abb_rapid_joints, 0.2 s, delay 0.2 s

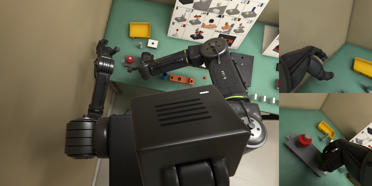R joints 66 8 -119 93 25 -76 119, 434 28 53, -1 0 -100, 99 -12 -1, 36, tips 13 15 105, 20 64 105, 5 64 105, -8 34 55, -18 34 49. L joints -6 13 -11 118 -11 -65 79, 493 201 145, 44 -38 -82, -66 -75 0, 44, tips 13 -11 104, 20 -68 105, 5 -67 105, -8 -34 55, -18 -33 51. Torso joints 905. Base. Camera 119 62 1004, 15 0 -99, -2 -100 0
T_ROB_R: MoveAbsJ [66.3,7.7,-118.6,92.7,25.2,-76.4,118.7], vmax, fine, tool0;
T_ROB_R: g_MoveTo 36.1;
T_ROB_R: Set_thumb [13.1,15.5,104.7];
T_ROB_R: Set_index [20.0,64.3,105.3];
T_ROB_R: Set_middle [5.1,64.0,105.3];
T_ROB_R: Set_ring [-8.3,34.1,54.7];
T_ROB_R: Set_little [-18.4,33.6,49.2];
T_ROB_L: MoveAbsJ [-5.9,13.1,-10.6,117.9,-10.5,-64.9,78.5], vmax, fine, tool0;
T_ROB_L: g_MoveTo 43.9;
T_ROB_L: Set_thumb [12.7,-11.1,104.3];
T_ROB_L: Set_index [19.6,-67.8,105.0];
T_ROB_L: Set_middle [5.4,-67.4,104.8];
T_ROB_L: Set_ring [-8.2,-33.7,55.3];
T_ROB_L: Set_little [-17.8,-32.7,50.6];
Set_torso [905.3];
Set_base [0.0,0.0,0.0];

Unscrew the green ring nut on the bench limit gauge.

T_ROB_R: MoveAbsJ [64.8,6.6,-117.0,91.4,25.9,-80.2,121.2], vmax, fine, tool0;
T_ROB_R: g_MoveTo 36.7;
T_ROB_R: Set_thumb [13.0,14.9,104.2];
T_ROB_R: Set_index [20.1,64.5,105.3];
T_ROB_R: Set_ring [-8.3,34.0,55.8];
T_ROB_R: Set_little [-17.3,32.4,50.3];
T_ROB_L: g_MoveTo 44.0;
T_ROB_L: Set_thumb [12.8,-10.6,104.3];
T_ROB_L: Set_index [19.6,-68.0,105.0];
T_ROB_L: Set_middle [5.3,-67.5,104.8];
T_ROB_L: Set_ring [-8.2,-33.8,55.1];
T_ROB_L: Set_little [-17.6,-32.7,50.7];
Set_base [-0.1,0.0,0.0];
